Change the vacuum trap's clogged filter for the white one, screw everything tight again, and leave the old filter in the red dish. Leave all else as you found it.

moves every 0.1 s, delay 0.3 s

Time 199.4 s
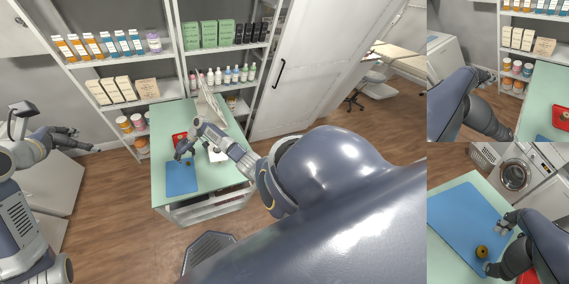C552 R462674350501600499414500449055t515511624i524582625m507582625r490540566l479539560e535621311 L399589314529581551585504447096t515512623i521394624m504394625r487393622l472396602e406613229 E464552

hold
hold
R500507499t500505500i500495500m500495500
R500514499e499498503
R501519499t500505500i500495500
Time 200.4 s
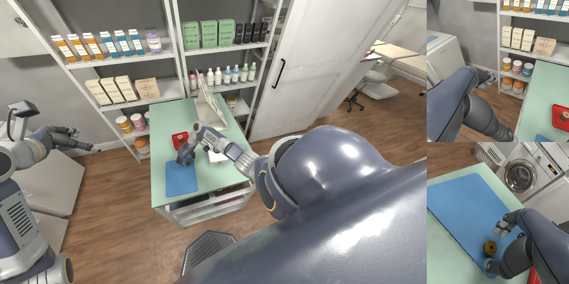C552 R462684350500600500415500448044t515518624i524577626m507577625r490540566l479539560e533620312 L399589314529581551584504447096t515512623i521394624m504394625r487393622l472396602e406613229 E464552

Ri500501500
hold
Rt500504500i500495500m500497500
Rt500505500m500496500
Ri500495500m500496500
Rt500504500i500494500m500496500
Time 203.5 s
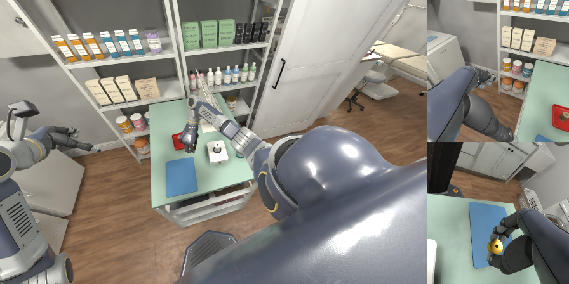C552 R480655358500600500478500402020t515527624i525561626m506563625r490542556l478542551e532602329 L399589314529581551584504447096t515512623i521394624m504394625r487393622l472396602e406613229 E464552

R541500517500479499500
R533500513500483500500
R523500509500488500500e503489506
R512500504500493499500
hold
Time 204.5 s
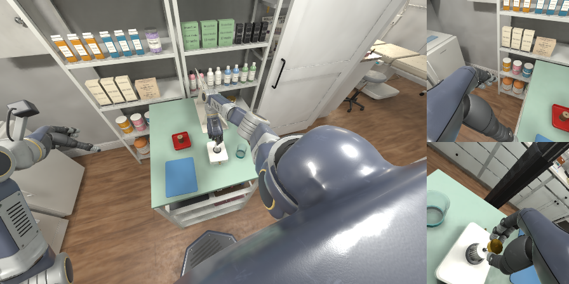C552 R505656370500600499524499403020t515527624i525561626m506563625r490542556l478542551e535593334 L399588314529581551584504447096t515512623i521394624m504394625r487393622l472396602e406613229 E464552

R500513496
R500509497
R501505498
R501503498
R501503498
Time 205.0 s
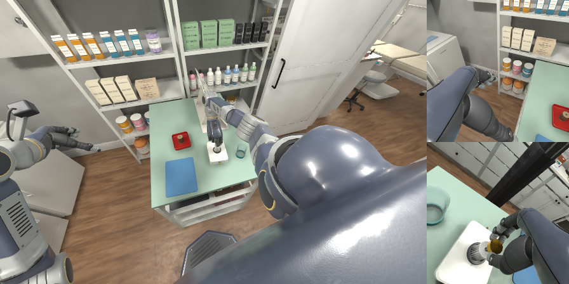C552 R505661370500600499524499403020t515527624i525561626m506563625r490542556l478542551e534595333 L399588314529581551584504447096t515512623i521394624m504394625r487393622l472396602e406613229 E464552

R501503499
R501503499
Rt503516496i497490496r500501499
R501502498
R501499498
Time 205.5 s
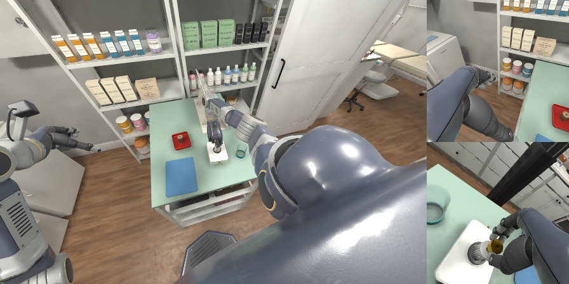C552 R505662370500600499524499403019t515528624i525561626m506563625r490542556l478542551e533595334 L399588314529581551584504447096t515512623i521394624m504394625r487393622l472396602e406613229 E464552

R501496498
R501497498
R501500497
R501502497
R501503498
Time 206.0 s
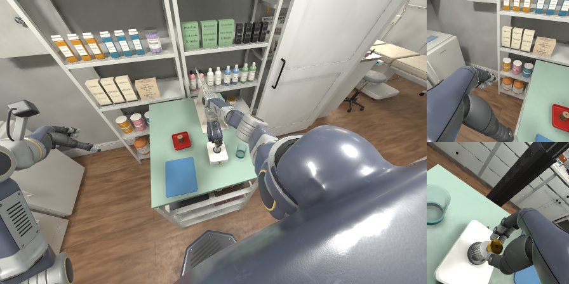C552 R505661369500600499524499403020t516527624i523561625m506563625r490543556l478542551e534595333 L399589314529581551584504447096t515512623i521394624m504394625r487393622l472396602e406613229 E464552

hold
R500503498
hold
hold
R501498499
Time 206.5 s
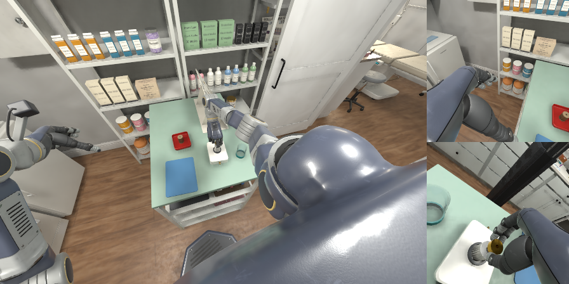C552 R505662370500600500524500403020t516527624i523561625m506562624r490543556l478542551e534595333 L399588314529581551584504447096t515512623i521394624m504394625r487393622l472396602e406613229 E464552

R501495499
R500497500
R500500500t501516496i499490497m500496499
R500503499
R500503498
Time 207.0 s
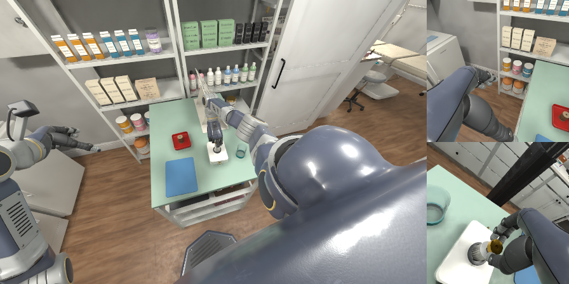C552 R505661370500600499524499403020t516527625i523561625m506563625r490543556l478542551e534595333 L399588314529581551584504447096t515512623i521394624m504394625r487393622l472396602e406613229 E464552

R500502498
hold
hold
hold
R500500498
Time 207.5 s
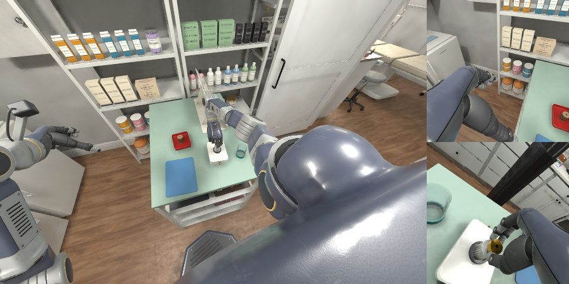C552 R505663370500600499524499403020t515528624i524562626m506563625r490543556l478542551e533595333 L399588314529581551584504447096t515512623i521394624m504394625r487393622l472396602e406613229 E464552

R500501498501500501500
R500502499
R500502499500502500500
R499500498500508500500
R499500498501517500500
R500500499501532500500
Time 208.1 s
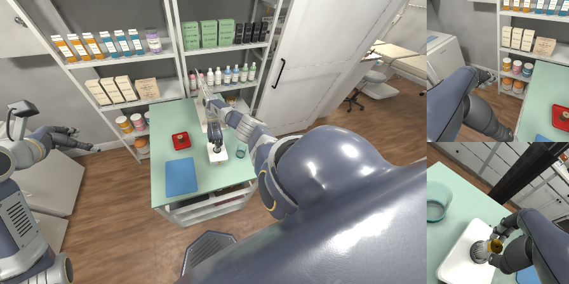C552 R505664370500600500521500402020t515528624i525562626m506564625r490543556l478542551e532595333 L399588314529581551584504447096t515512623i521394624m504394625r487393622l472396602e406613229 E464552

R500500499500546500500
R500500498500553500500i497489496m500494497e535520483
R500500499500554501500
R500500499500554501500
R500500499501554500500
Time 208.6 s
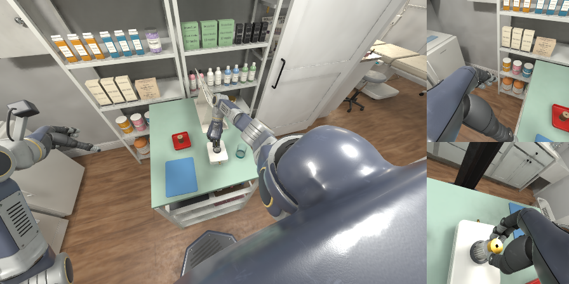C552 R505664370501600500457501410020t515528624i524562626m506563625r490543556l478542551e544602329 L399589314529581551584504447096t515512623i521394624m504394625r487393622l472396602e406613229 E464552

R500500499501554500500e520536454
R500500499500554500500
R500500499500554500500
R501500499500554500500
R501500499500553500500
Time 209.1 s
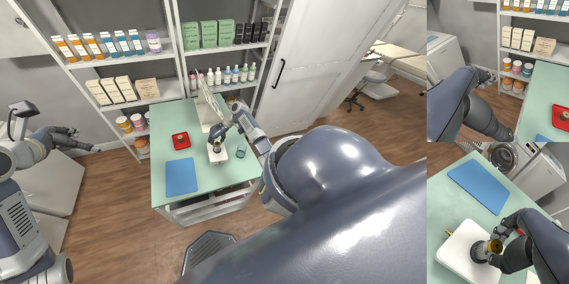C552 R505664370501600500400501500020t515528624i524562625m507563625r490543556l478542551e557621306 L399588314529581551584504447096t515512623i521394624m504394625r487393622l472396602e406613229 E464552

R501500499500553500500
R501500499500553500500
R501500499500551499500
R501500499500551499500e478505484
R501500498500551499500e479503494
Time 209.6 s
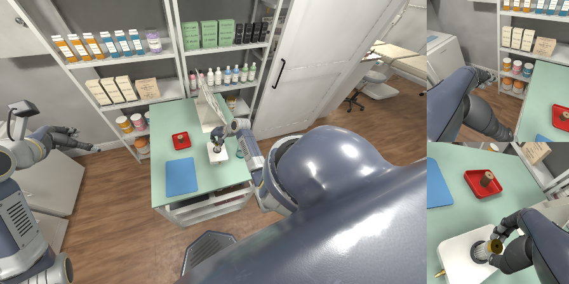C552 R505664370500600499439500580020t514528624i524562625m507564625r490543556l478542551e548633281 L399589314529581551584504447096t515512623i521394624m504394625r487393622l472396602e406613229 E464552

R501500498500551499500
R501501498500551499500
R501500498500552499500
R501500498500553500500
R501500498499554500500
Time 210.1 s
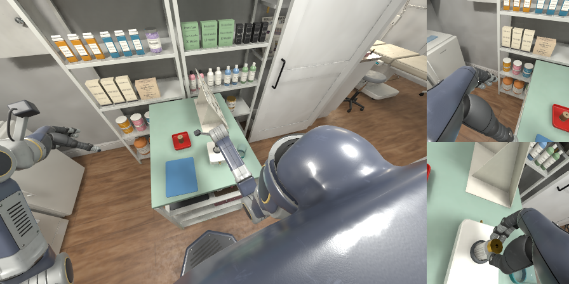C552 R505664370499600500531500595020t515528624i524562625m507564625r490543556l478542551e539634281 L399589314529581551585504447096t515512623i521394624m504394625r487393622l472396602e406613229 E464552

R500500498499554500500
R500500498499549500500
R500500498499542500500
R501499498500538500500e471482520
R501499499500533500500e465484510
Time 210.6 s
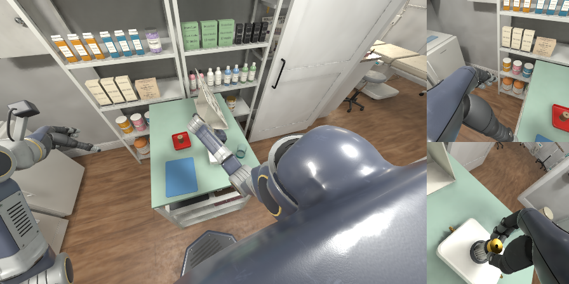C552 R505664370500600500598500518020t515528624i524562625m507564624r490543556l478542551e526626302 L399589314529581551585504447096t515512623i521394624m504394625r487393622l472396602e406613229 E464552

R500499498500527500500e463485505
R500500498500524500500e468483506
R500500498500524500500t503515496m499495499e474481510
R500500498500518500500
R500500498500508500500
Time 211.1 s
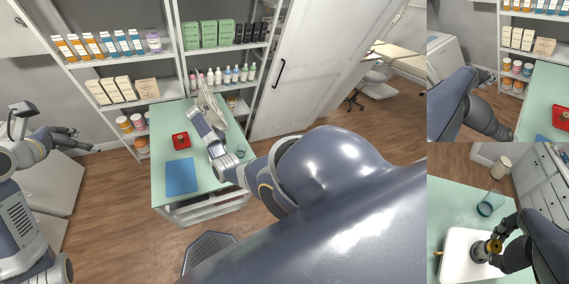C552 R505664370500600500594500466020t515528625i524562625m507563624r490543556l478542551e509617307 L399589314529581551585504447096t515512623i521394624m504394625r487393622l472396602e406613229 E464552

R500499499
Rt500515496i498488496
hold
R500500499t500508498i499494498m500498499
Rt501500500i499500500m500499500
R500500499501496501500t500498500i500501500m500502500
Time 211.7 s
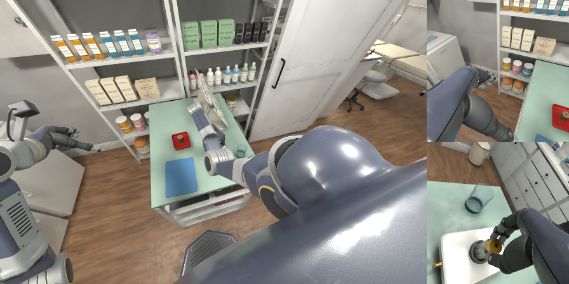C552 R505664370500600500587500451020t517528625i524563626m506563625r490543556l478542551e505613310 L399588314529581551584504447096t515512623i521394624m504394625r487393622l472396602e406613229 E464552

R500500499501490501500t500497500i500502500m500503500
R501500499500477500500t499496500i500503500m500504500
R501499500500460500500t499493500i499508500m500508500r500499502l500499501
R501499500501449500500t499493500i499511499m500509500r501497503l500500503
R501499499501446500500i500507499r500498506l500499504
R501499499500446500500t499498500r500499504l501497504
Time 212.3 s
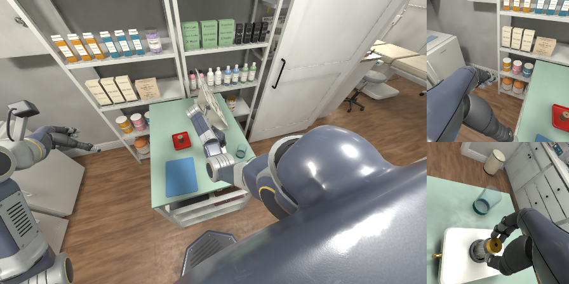C552 R505664370500600499600500494034t516521625i523571626m506570625r490542557l478541552e509620303 L399589314529581551584504447096t515512623i521394624m504394625r487393622l472396602e406613229 E464552

R501500499500447500500l501498505
R501500499500447500500r500500502
R500500499500447500500r500500502
R500499500500447501500m501500500r500500502l500500502
R501499500501448501500r500500502
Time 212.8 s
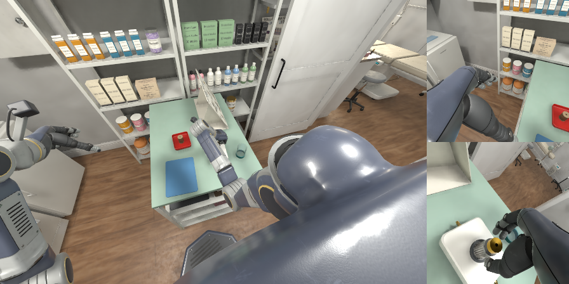C552 R505664370500600499565501576042t515518625i524575625m506575625r490540562l479539558e526633283 L399588314529581551584504447096t515512623i521394624m504394625r487393622l472396602e406613229 E464552

R502499500501450501500r500500502e514502489
R502500500501451500500r500500502e514500501
R502500500500451501500e514498513
R501500500499449501500
R502500500500447501500
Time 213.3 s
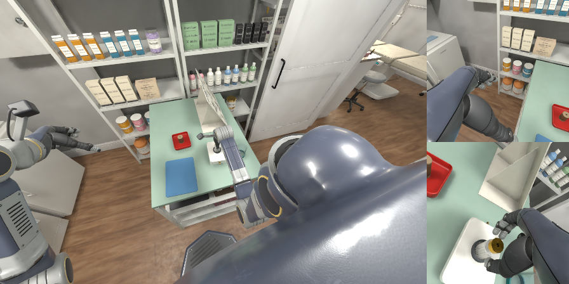C552 R505664370501600500464501593042t515518625i524575625m507575625r490540566l478539560e535635275 L399589314529581551584504447096t515512623i521394624m504394625r487393622l472396602e406613229 E464552

R502499500500446501500e514490541
R502499500500446501500
R502499500499447500500
R501499499499446500500
R501498499499446501500
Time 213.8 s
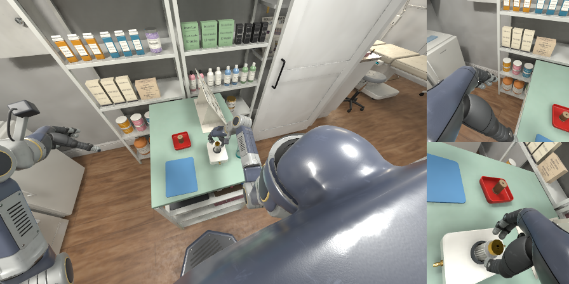C552 R505664370501600501404501528042t515518625i524575625m507575625r490540566l478539560e542630292 L399589314529581551584504447096t515512623i521394624m504394625r487393622l472396602e406613229 E464552

R501498499499447501500
R501498499500447500500
R501498499500447500500
R501498499500447500500
R500498499500447500500
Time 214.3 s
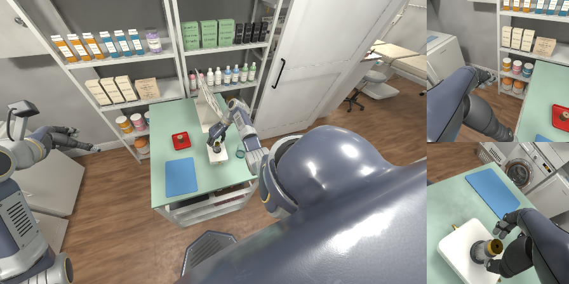C552 R505664370500600500426500432042t515518625i524575625m507575625r490540566l478539560e542614318 L399588314529581551585504447096t515512623i521394624m504394625r487393622l472396602e406613229 E464552

R500499499500447500500
R500499498500453500500
R500498498500474500500
R500498498500492500500
R501499498
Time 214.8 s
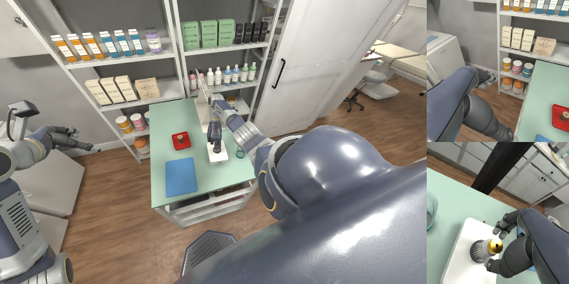C552 R505664370500600500520500402042t515518625i524575625m507575625r490540566l478539560e530600330 L399589314529581551585504447096t515512623i521394624m504394625r487393622l472396602e406613229 E464552

hold
hold
Rt500503499i500499500m500499500
Rt500506499i500496500m500495500
Rt500505500
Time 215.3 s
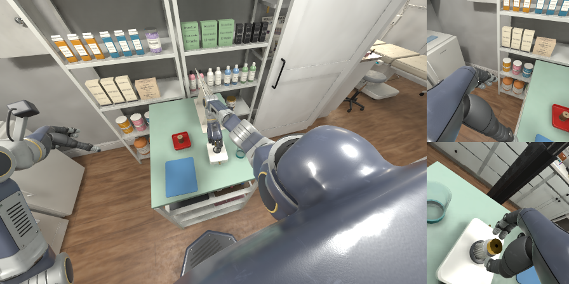C552 R505664370500600500522500402041t515519625i524575625m507575625r490540566l478539560e529600330 L399588314529581551584504447096t515512623i521394624m504394625r487393622l472396602e406613229 E464552

Rt500504500i500496500m500495500
Rt500503500i500497500m500495500
Rt499503500i500496500m500495500
Rt499503500m500495500
Rt500503500i500497500m500495500
Rt500499500i500497500m500498500
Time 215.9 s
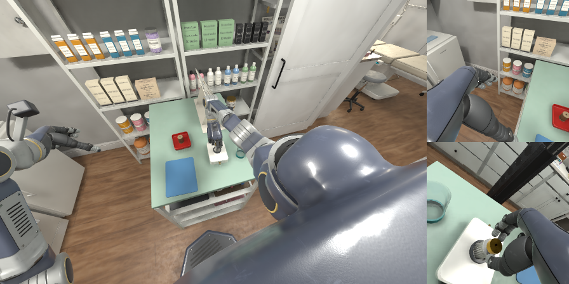C552 R505664370500600500522500402029t516525624i524570625m507567625r490540566l478539560e529600330 L399588314529581551584504447096t515512623i521394624m504394625r487393622l472396602e406613229 E464552

R501500499501506500500i500497501m500501500
R501500499501514500500i500497501
R501500498500528500500i500495500
R500500498500543500500
R500500499500550500500t500506499m499497499l501500499
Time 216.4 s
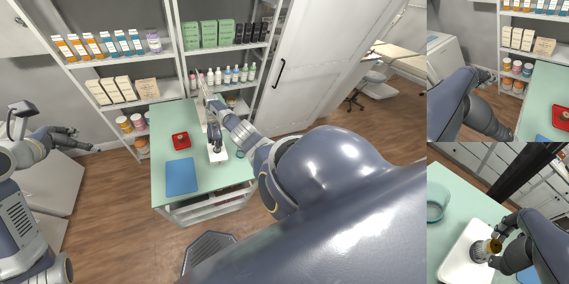C552 R505664370500600500515500401025t515525624i524565626m507565626r490540566l478539560e530601330 L399588314529581551584504447096t515512623i521394624m504394625r487393622l472396602e406613229 E464552

R500499499501552501500t501512498i499495498m499494498r500500497l501500497e526527477
R500499499501553500500t501515496i498493497m499492497
R500499499500553500500t502510498i498494498m500495498r500500497l501500497
R500499499500553500500t502508498r500500497l501500497
R500499499500553500500t502509498i499493498
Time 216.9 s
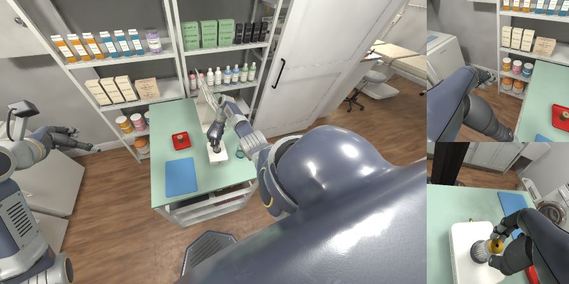C552 R505665370500600501436501423021t514528624i524563626m506564625r490540564l479539558e542614319 L399589314529581551584504447096t515512623i521394624m504394625r487393622l472396602e406614229 E464552

R500499498500553500500t501511497i499492498m500494498r500500497l500500498
R500499498500553500500t501513497r500500497l500500498
R500499499500553500500l500500498
R500499499501552500500i498492497r500501498l500501498
R500499499501552500500t503513496
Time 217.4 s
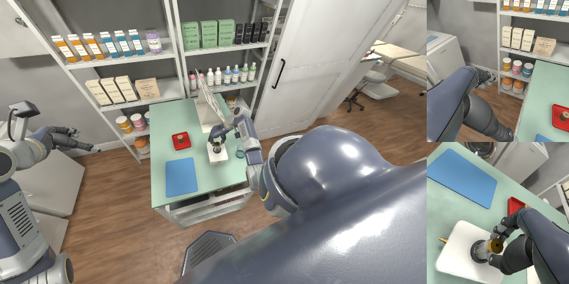C552 R505665370501600500401501515020t514528624i524563625m506564625r490540560l479539554e542630294 L399589314529581551584504447096t515512623i521394624m504394625r487393622l472396602e406614229 E464552

R500499499500551500500
R500499499500550500500m500493497r499501499l500501499e490504480
R500499499500549500500e487502490
R500499499500549500500e485500500
R500499498500551500500r500501499l500501499
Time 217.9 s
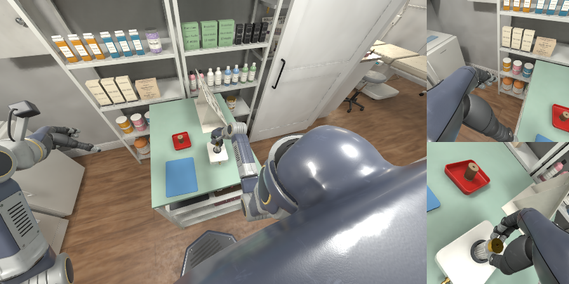C552 R505665370500600499458501591020t515529624i524563625m506564625r490541558l479540552e536635275 L399589314529581551584504447096t515512623i521394624m504394625r487393622l472396602e406614229 E464552

R500499498500553499500
R500499499499553499500
R500499499499553500500
R501499499500554500500
R501499498500554499500
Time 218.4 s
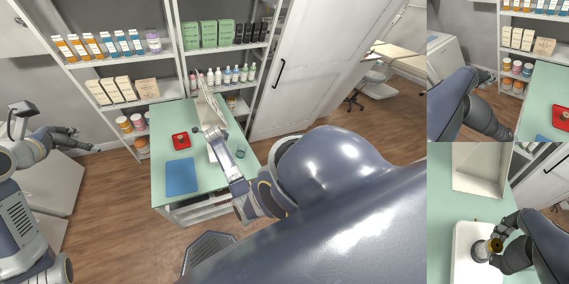C552 R505664370500600500551500586020t515529624i524563625m506564625r490542556l478542551e527633282 L399589314529581551585504447096t515512623i521394624m504394625r487393622l472396602e406613229 E464552

R500499498499553500500
R500499499500553500500
R500499499500553500500
R500498498500542500500
R500498498500521500500
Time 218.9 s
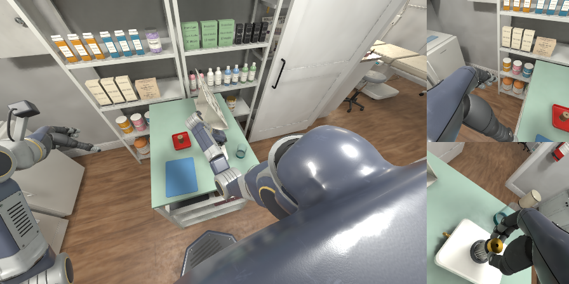C552 R505664370500600500600500501020t515528624i524563625m506564625r490542556l478542551e511622301 L399589314529581551585504447096t515512623i521394624m504394625r487393622l472396602e406613229 E464552

Rt500513497m500494498r500501500
hold
hold
Rt500507498i499495499m500497499
R500499499500498501500t500501500i500499500m500499500
